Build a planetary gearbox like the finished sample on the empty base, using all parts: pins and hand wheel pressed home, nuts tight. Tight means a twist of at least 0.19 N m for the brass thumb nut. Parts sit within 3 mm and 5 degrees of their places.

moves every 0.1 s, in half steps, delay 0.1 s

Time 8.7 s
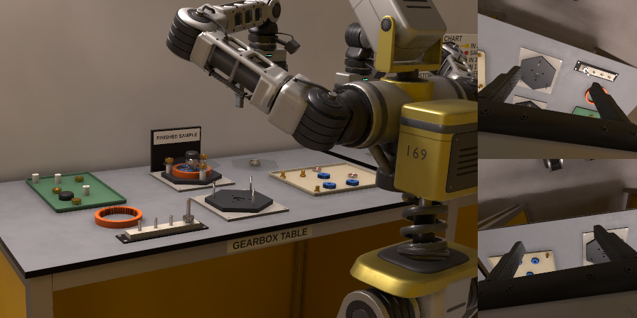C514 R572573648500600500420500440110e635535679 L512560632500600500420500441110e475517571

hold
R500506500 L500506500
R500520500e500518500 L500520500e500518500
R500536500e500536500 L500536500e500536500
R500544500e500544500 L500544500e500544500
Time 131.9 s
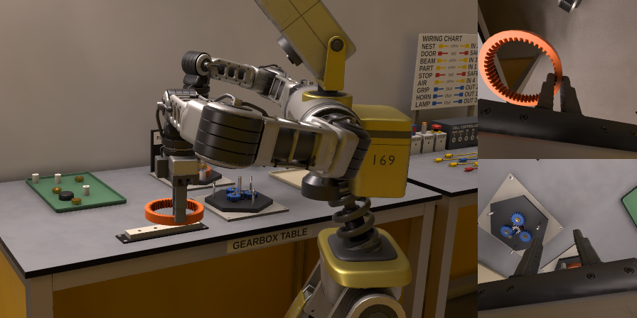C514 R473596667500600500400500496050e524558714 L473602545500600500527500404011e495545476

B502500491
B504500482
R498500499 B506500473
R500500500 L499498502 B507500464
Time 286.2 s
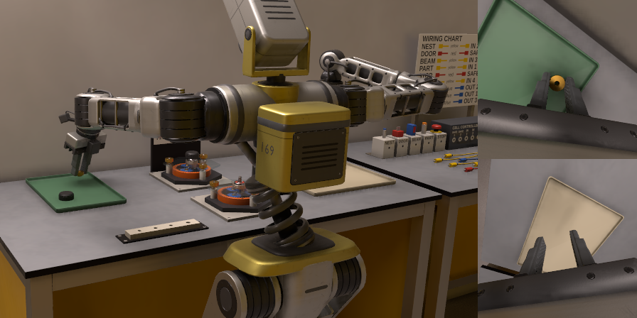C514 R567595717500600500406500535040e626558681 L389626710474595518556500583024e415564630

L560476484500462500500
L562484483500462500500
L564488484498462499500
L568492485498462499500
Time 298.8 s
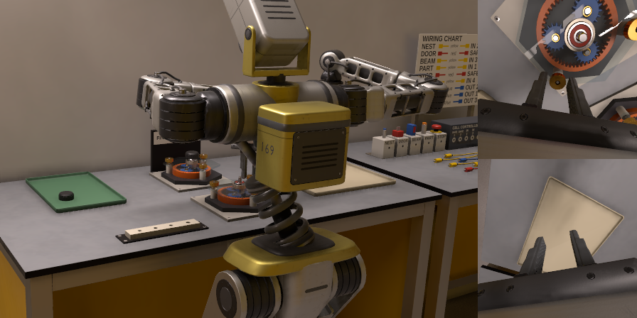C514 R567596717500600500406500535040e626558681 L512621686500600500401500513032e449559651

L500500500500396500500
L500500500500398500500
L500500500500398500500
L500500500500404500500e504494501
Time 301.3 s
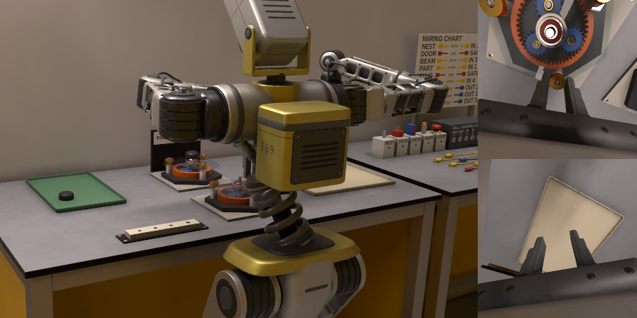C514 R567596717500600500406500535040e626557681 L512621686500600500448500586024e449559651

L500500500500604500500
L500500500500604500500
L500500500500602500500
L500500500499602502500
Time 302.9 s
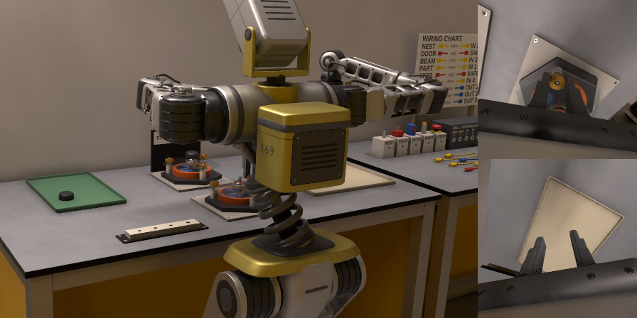C514 R567595717500600500406500535040e626558681 L512621686500600501562501421024e449559651

hold
hold
L500500500500500500510
L500500500500500500508
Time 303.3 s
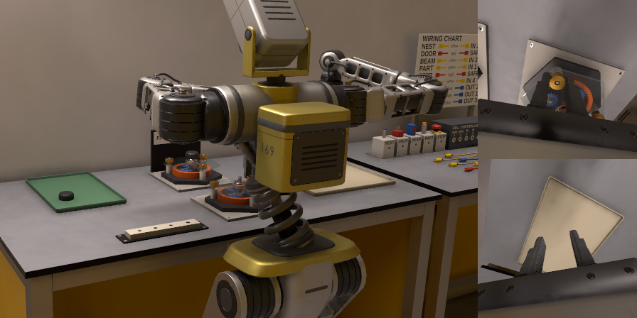C514 R567596717500600500406500535040e626558681 L512621686500600501559501419034e449559651

hold
hold
L500500500500476500500
L500500500500432500500
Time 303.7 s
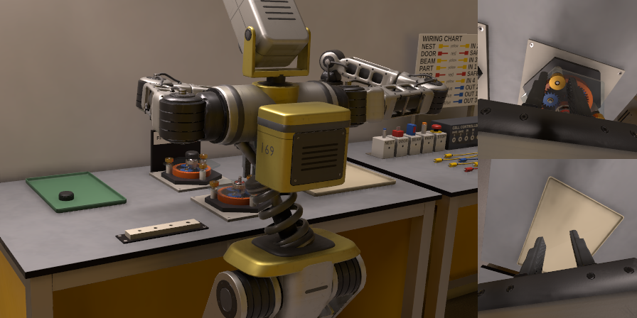C514 R567596717500600500406500535040e626558681 L512621686500600501564501423032e449559651

L500500500500400500500e503498503
L500500500500390500500
L500500500500390500500
L500500500500390500500e501498503
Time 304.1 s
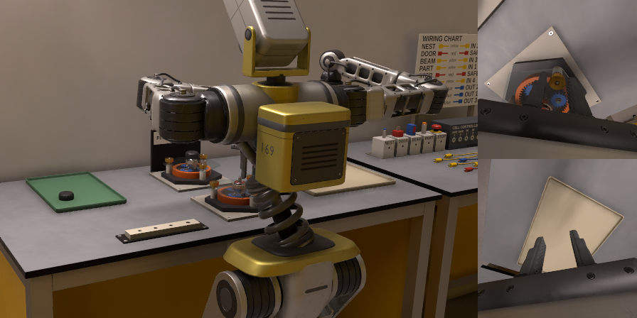C514 R567596717500600500406500535040e626558681 L512621686499600500599501490032e449560651

L500500500500390500500
L500500500500390500500
L500500500500388500500e501498503
L500500500500388500500
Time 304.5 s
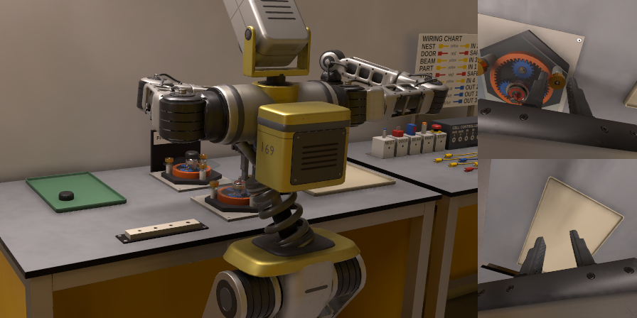C514 R567596717500600500406500535040e626558681 L512621686499600500575501566032e449559651

L500500500502390501500
L500500500500390500500e501498503
L500500500500390500500
L500500500500388500500
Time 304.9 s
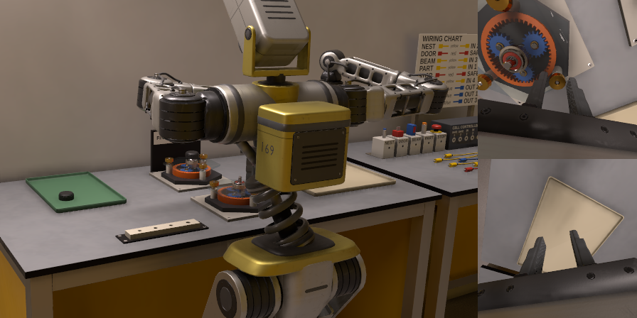C514 R567596717500600500406500535040e626558681 L512621686499600500502500600032e449559651

L500500500500388500500e501498503
L500500500500390500500
L500500500500390500500
Re500502500 L500500500500390500500e500494500
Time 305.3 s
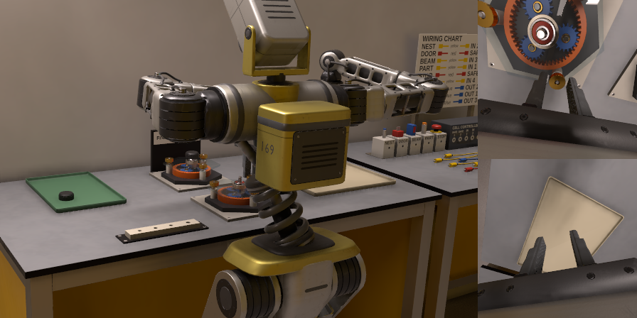C514 R567596717500600500406500535040e627557681 L512621686500600499428500569032e449559651

L500500500500390500500
L500500500500390500500
L500500500500388500500
L500500500502388501500e502496501
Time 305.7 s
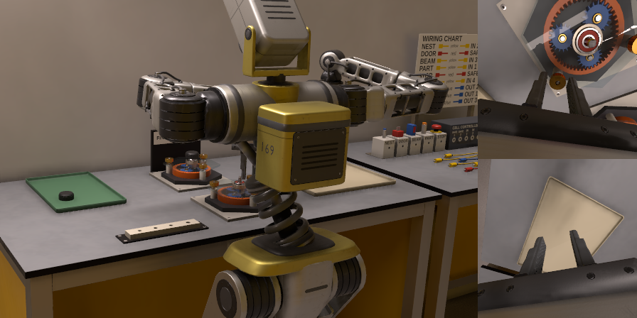C514 R567596717500600500406500535040e626558681 L512621686500600499400500494032e449559651

L500500500502390501500
L500500500500390500500e502494501
L500500500500388500500
L500498500500390500500
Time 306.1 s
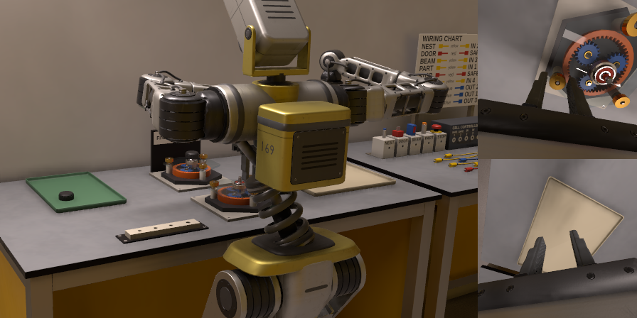C514 R567596717500600500406500535040e626557681 L512621686500600500437500423032e449557651

L500500500501390498500e498494499
L500500500502390501500
L500500500502414501500
L500500500500458500500
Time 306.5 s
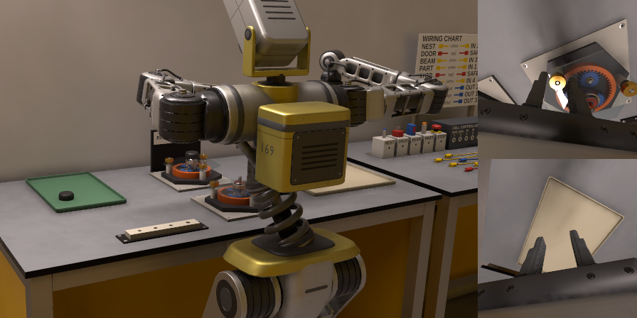C514 R567596717500600500406500535040e626558681 L512621686499600501507501400032e449557651

hold
L500500500500498500500
hold
hold
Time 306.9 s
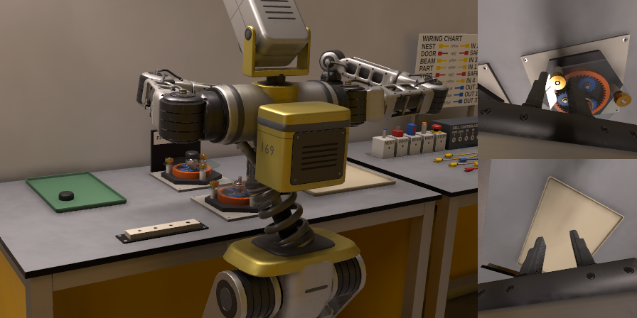C514 R567596717500600500406500535040e626558681 L512621686500600500512500401032e449557651

hold
L498500499498502499468
hold
hold
hold
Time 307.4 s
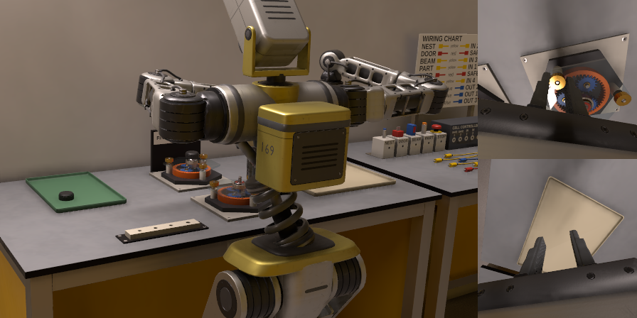C514 R567596717500600500406500535040e626558681 L512621686500600500511500401024e449557651

L500500500500506500500
L500500500500544500500
L500500500500588500500
L500500500500608500500e502502501
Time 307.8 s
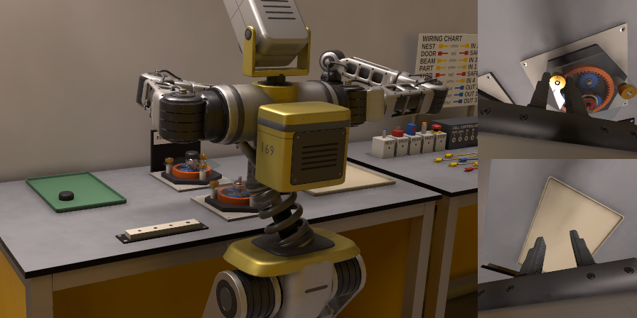C514 R567596717500600500406500535040e626558681 L512621686500600500479500402024e449558651

L500500500500610500500
L500500500500610500500
L500500500500610500500e500500500
L500500500500612500500
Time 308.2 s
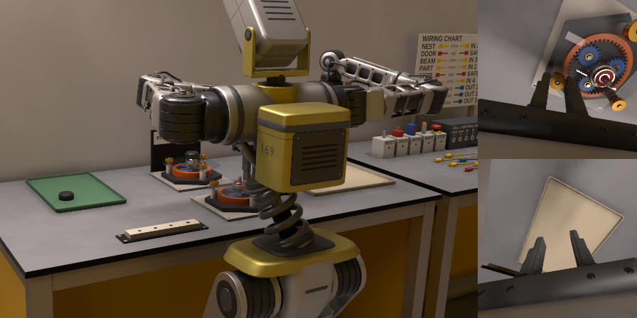C514 R567595717500600500406500535040e626558681 L512621686500600500414500449024e449558651

L500500500500612500500
L498500499500610500500e500500500
L498500499500610500500
L498500499500612500500
